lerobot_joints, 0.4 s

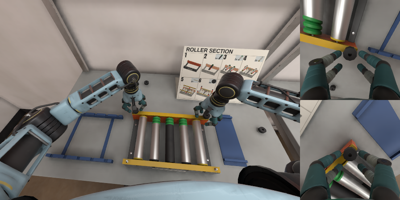R joints 47 78 -63 128 74 -83 -165, 361 -294 100, 0 0 -100, -84 -55 0, 38, tips 18 -27 131, 19 27 131, -19 27 131, -19 -27 131. L joints 57 17 -66 92 -122 102 158, 456 30 100, 0 0 -100, -7 100 0, 38, tips 18 27 131, 19 -27 131, -19 -27 131, -19 26 131. Torso joints 772. Base. Camera 126 -10 612, 58 -6 -81, -11 -99 0
{"right_j1.pos": 47.2, "right_j2.pos": 78.5, "right_j3.pos": -63.0, "right_j4.pos": 127.8, "right_j5.pos": 74.3, "right_j6.pos": -82.9, "right_j7.pos": -165.0, "right_grip.pos": 34, "right_thumb_x.pos": 18.4, "right_thumb_y.pos": -27.4, "right_thumb_z.pos": 131.2, "right_index_x.pos": 18.6, "right_index_y.pos": 27.3, "right_index_z.pos": 130.9, "right_middle_x.pos": -18.6, "right_middle_y.pos": 26.7, "right_middle_z.pos": 130.9, "right_ring_x.pos": -18.6, "right_ring_y.pos": -26.7, "right_ring_z.pos": 131.0, "left_j1.pos": 56.7, "left_j2.pos": 17.0, "left_j3.pos": -65.8, "left_j4.pos": 91.5, "left_j5.pos": -121.9, "left_j6.pos": 102.0, "left_j7.pos": 158.2, "left_grip.pos": 34, "left_thumb_x.pos": 18.3, "left_thumb_y.pos": 27.5, "left_thumb_z.pos": 131.2, "left_index_x.pos": 18.6, "left_index_y.pos": -27.0, "left_index_z.pos": 131.2, "left_middle_x.pos": -18.6, "left_middle_y.pos": -27.2, "left_middle_z.pos": 131.1, "left_ring_x.pos": -18.6, "left_ring_y.pos": 26.5, "left_ring_z.pos": 131.2, "t1.pos": 772.1, "forward.pos": 0.0, "left.pos": 0.0, "turn_left.pos": 0.0}

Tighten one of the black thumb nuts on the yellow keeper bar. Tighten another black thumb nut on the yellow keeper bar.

{"right_j1.pos": 47.2, "right_j2.pos": 78.5, "right_j3.pos": -63.0, "right_j4.pos": 127.8, "right_j5.pos": 74.2, "right_j6.pos": -82.9, "right_j7.pos": -164.9, "right_grip.pos": 34, "right_thumb_x.pos": 18.4, "right_thumb_y.pos": -27.3, "right_thumb_z.pos": 131.2, "right_index_x.pos": 18.6, "right_index_y.pos": 26.9, "right_index_z.pos": 130.9, "right_middle_x.pos": -18.6, "right_middle_y.pos": 26.9, "right_middle_z.pos": 130.7, "right_ring_x.pos": -18.6, "right_ring_y.pos": -26.6, "right_ring_z.pos": 130.8, "left_j1.pos": 56.7, "left_j2.pos": 17.3, "left_j3.pos": -65.8, "left_j4.pos": 91.9, "left_j5.pos": -121.8, "left_j6.pos": 102.0, "left_j7.pos": 158.2, "left_grip.pos": 34, "left_thumb_x.pos": 18.3, "left_thumb_y.pos": 27.3, "left_thumb_z.pos": 131.2, "left_index_x.pos": 18.6, "left_index_y.pos": -26.8, "left_index_z.pos": 131.2, "left_middle_x.pos": -18.6, "left_middle_y.pos": -27.2, "left_middle_z.pos": 131.0, "left_ring_x.pos": -18.6, "left_ring_y.pos": 26.0, "left_ring_z.pos": 131.2, "t1.pos": 772.1, "forward.pos": -0.1, "left.pos": -0.1, "turn_left.pos": 0.0}
